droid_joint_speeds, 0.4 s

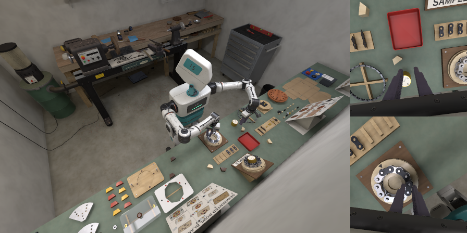R joints 101 10 -95 110 99 -83 143, 329 20 933, 1 0 -100, -69 -72 0, 20. L joints 101 63 -85 107 100 -102 46, 423 314 1007, 0 0 -100, 1 -100 0, 32. Torso joints 343. Base. Camera 757 -598 2095, -52 32 -79, 54 84 -1

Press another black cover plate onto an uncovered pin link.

[-0.02, 0.00, -0.02, 0.00, -0.03, 0.02, 0.00, 1.00, 0.00, 0.00, 0.00, 0.00, 0.00, 0.00, 0.00, 0.75, 0.000, 0.000, 0.000, 0.000]
